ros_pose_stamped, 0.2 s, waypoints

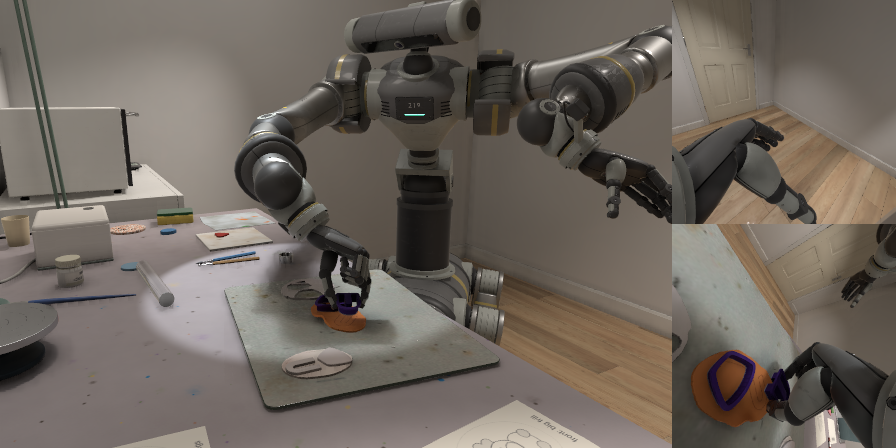R 822 -1 40, 39 17 -90, -36 93 2, 15, tips 13 20 104, 13 57 105, 6 38 53, -9 36 48, -19 35 43. L 707 396 176, 64 27 -72, 38 -93 -1, 81, tips 13 10 103, 18 -89 104, 3 -90 105, -11 -90 102, -24 -88 86. Camera 1479 191 325, -92 -30 -24, -30 95 0
right_pose: {position: {x: 0.8221, y: -0.0010, z: 0.0397}, orientation: {x: -0.178, y: 0.959, z: 0.050, w: 0.213}}
right_gripper: {position: 0.0149}
right_thumb: {thumb_x: 0.0126, thumb_y: 0.0201, thumb_z: 0.1042}
right_index: {index_x: 0.0126, index_y: 0.0573, index_z: 0.1054}
right_middle: {middle_x: 0.0056, middle_y: 0.0378, middle_z: 0.0530}
right_ring: {ring_x: -0.0089, ring_y: 0.0363, ring_z: 0.0476}
right_little: {little_x: -0.0187, little_y: 0.0347, little_z: 0.0432}
left_pose: {position: {x: 0.7065, y: 0.3958, z: 0.1759}, orientation: {x: -0.910, y: -0.176, z: -0.369, w: 0.075}}
left_gripper: {position: 0.0806}
left_thumb: {thumb_x: 0.0126, thumb_y: 0.0103, thumb_z: 0.1033}
left_index: {index_x: 0.0177, index_y: -0.0890, index_z: 0.1043}
left_middle: {middle_x: 0.0033, middle_y: -0.0895, middle_z: 0.1053}
left_ring: {ring_x: -0.0106, ring_y: -0.0901, ring_z: 0.1021}
left_little: {little_x: -0.0236, little_y: -0.0879, little_z: 0.0857}

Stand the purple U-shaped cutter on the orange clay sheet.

right_pose: {position: {x: 0.8217, y: -0.0011, z: 0.0388}, orientation: {x: -0.177, y: 0.959, z: 0.051, w: 0.217}}
right_gripper: {position: 0.0002}
right_thumb: {thumb_x: 0.0135, thumb_y: 0.0282, thumb_z: 0.1025}
right_index: {index_x: 0.0137, index_y: 0.0491, index_z: 0.1035}
right_middle: {middle_x: 0.0056, middle_y: 0.0374, middle_z: 0.0533}
right_ring: {ring_x: -0.0091, ring_y: 0.0364, ring_z: 0.0475}
right_little: {little_x: -0.0184, little_y: 0.0348, little_z: 0.0435}
left_pose: {position: {x: 0.7066, y: 0.3956, z: 0.1758}, orientation: {x: -0.910, y: -0.176, z: -0.369, w: 0.075}}
